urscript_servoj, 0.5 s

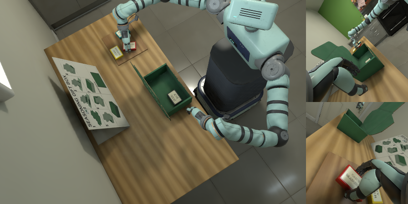R joints 64 71 -31 71 134 -95 -23, 602 -369 903, 0 0 -100, 47 88 0, 50, tips 13 7 105, 18 69 105, 3 70 105. L joints 71 73 -28 98 142 -88 -9, 534 205 1015, 5 -20 -98, -24 95 -21, 36, tips 13 -15 104, 18 -63 105, 3 -64 105. Torso joints 151. Base. Camera 786 450 2190, -9 -33 -94, -86 50 -9
servoj([1.1168, 1.2409, -0.5346, 1.2415, 2.3474, -1.6539, -0.4053]) # right
rq_move(97) # right
set_thumb([0.013, 0.007, 0.105]) # right
set_index([0.018, 0.069, 0.105]) # right
set_middle([0.003, 0.070, 0.105]) # right
servoj([1.2308, 1.2692, -0.4930, 1.7086, 2.4844, -1.5278, -0.1580]) # left
rq_move(142) # left
set_thumb([0.013, -0.015, 0.104]) # left
set_index([0.018, -0.063, 0.105]) # left
set_middle([0.003, -0.064, 0.105]) # left
set_torso([0.151])
set_base([0.000, 0.000, 0.0000])

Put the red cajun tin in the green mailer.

servoj([1.1589, 1.2559, -0.5407, 1.2388, 2.3756, -1.6939, -0.3681]) # right
rq_move(153) # right
set_thumb([0.014, 0.029, 0.102]) # right
set_index([0.017, 0.054, 0.103]) # right
set_middle([0.003, 0.061, 0.104]) # right
servoj([1.2295, 1.2704, -0.4919, 1.7099, 2.4847, -1.5271, -0.1586]) # left
set_base([0.000, 0.000, -0.0001])
